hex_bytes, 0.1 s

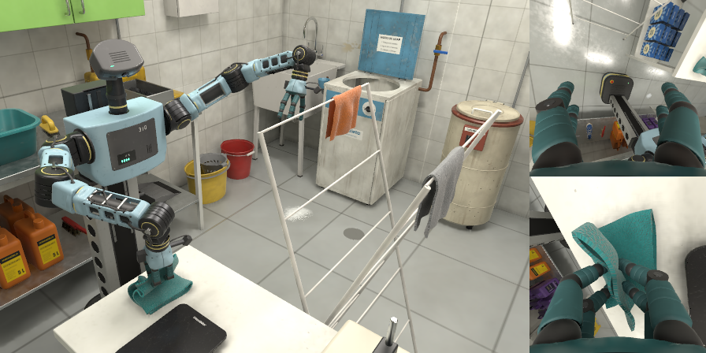R -273 788 875, -12 97 19, 51 23 -83, 2, tips 18 -13 130, 19 6 131, -19 13 132, -19 -7 132. L 108 546 1483, -19 94 -28, -40 -33 -85, 112, tips 19 66 131, 19 -66 131, -19 -66 131, -19 66 131. Camera 1701, 1 48 88, 100 -2 0

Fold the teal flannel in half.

80081580181B7E67F2FFF80078C8278008BF84D8008B384C80073385A800800800800800800000800800800800800800800800800800800800
